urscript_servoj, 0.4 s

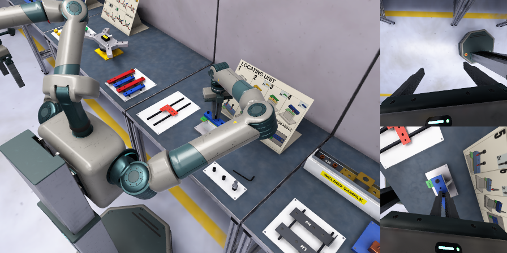R joints 114 34 -110 100 -72 80 12, 609 -168 128, 1 1 -100, 76 -65 0, 11. L joints 128 20 49 122 47 90 25, 78 572 315, 0 0 -100, 0 -100 0, 128. Torso joints 629. Base. Camera -199 -664 1069, 53 43 -73, 63 -78 0
servoj([1.9883, 0.5887, -1.9168, 1.7487, -1.2491, 1.3970, 0.2163]) # right
rq_move(234) # right
servoj([2.2356, 0.3412, 0.8479, 2.1254, 0.8141, 1.5771, 0.4384]) # left
rq_move(0) # left
set_torso([0.629])
set_base([0.000, 0.000, 0.0000])

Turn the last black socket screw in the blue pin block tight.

servoj([2.0687, 0.5625, -2.0400, 1.7553, -1.1868, 1.3183, 1.2495]) # right
rq_move(255) # right
servoj([2.2369, 0.3425, 0.8476, 2.1257, 0.8141, 1.5763, 0.4372]) # left
set_base([0.000, 0.000, -0.0003])
